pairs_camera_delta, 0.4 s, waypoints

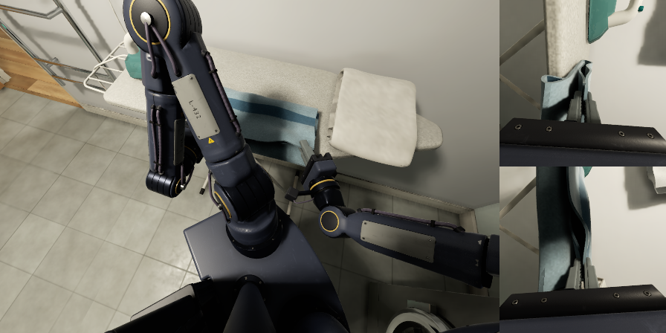R 151 -58 570, -20 -80 56, 5 -58 -81, 5. L -125 -136 608, 32 -76 57, 5 -58 -81, 5. Camera 1404, 0 -44 -90

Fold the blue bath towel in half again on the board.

R: position x=+0 y=+0 z=+0 rotation rx=+0.1 ry=+0.0 rz=+0.0 grip=+11 | L: position x=+0 y=+0 z=+0 rotation rx=+0.1 ry=+0.1 rz=+0.0 grip=+11
